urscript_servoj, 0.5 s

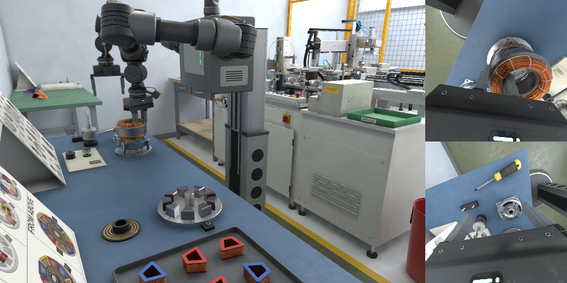R joints 121 39 -119 126 -70 14 83, 441 -270 199, 0 0 -100, -100 0 0, 110. L joints 98 -4 -107 116 -71 0 146, 366 0 91, 0 0 -100, 89 46 0, 28. Torso joints 793. Base. Camera 595 1175 390, -40 -87 -30, -91 42 -1
servoj([2.1081, 0.6788, -2.0776, 2.1916, -1.2137, 0.2476, 1.4528]) # right
rq_move(0) # right
servoj([1.7159, -0.0620, -1.8661, 2.0288, -1.2325, -0.0001, 2.5517]) # left
rq_move(191) # left
set_torso([0.793])
set_base([0.000, 0.000, 0.0000])

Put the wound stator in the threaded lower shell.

servoj([2.1086, 0.6801, -2.0773, 2.1966, -1.2135, 0.2454, 1.4564]) # right
servoj([1.6901, -0.0857, -1.8962, 2.0312, -1.2414, -0.0620, 2.5658]) # left
rq_move(254) # left
set_base([0.000, 0.000, 0.0004])
